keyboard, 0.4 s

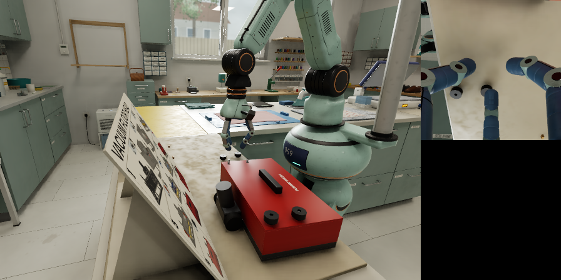R 81 248 677, 0 100 -1, -99 0 14, 40, tips 0 -28 147, 24 14 147, -24 15 147. Base. Camera 353, 1 33 94, 100 -2 0

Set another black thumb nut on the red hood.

> a20 f35 w73 q20
